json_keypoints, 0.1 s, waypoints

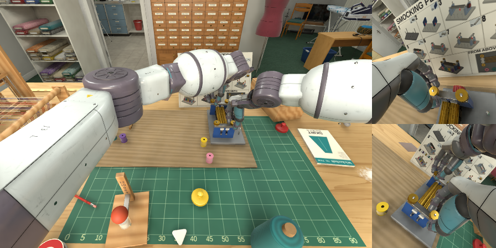R 738 -205 113, 0 0 -100, 99 14 0, 20, tips 21 35 154, 34 76 155, 9 76 155. L 910 -138 112, 0 1 -100, -84 -55 0, 21, tips 21 -35 153, 34 -76 155, 9 -76 154. Base. Head 0 41. Camera 193 0 584, 75 0 -66, 0 -100 0
{"right": {"points": [738.2, -204.8, 233.1, 718.4, -208.0, 113.0, 758.4, -202.2, 113.1], "thumb": [21.4, 35.4, 153.6], "index": [34.1, 76.5, 154.7], "middle": [9.0, 76.0, 154.8]}, "left": {"points": [910.4, -138.2, 232.4, 893.4, -148.7, 112.4, 927.3, -126.5, 112.5], "thumb": [21.2, -35.2, 153.3], "index": [34.1, -76.4, 154.6], "middle": [9.2, -75.9, 154.4]}, "base": [0.0, 0.0, 0.000], "head": [0.000, 0.722]}

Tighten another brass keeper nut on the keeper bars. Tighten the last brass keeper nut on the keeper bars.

{"right": {"points": [737.9, -204.9, 232.7, 720.7, -206.6, 112.7, 755.5, -203.8, 112.7], "thumb": [21.9, 41.4, 152.1], "index": [33.6, 72.5, 154.2], "middle": [9.0, 73.5, 154.4]}, "left": {"points": [910.3, -138.2, 232.0, 894.1, -146.8, 112.0, 926.5, -128.3, 112.1], "thumb": [21.7, -41.3, 152.3], "index": [33.5, -75.2, 154.5], "middle": [9.2, -75.4, 154.2]}, "base": [-0.2, -0.1, 0.000], "head": [0.000, 0.724]}
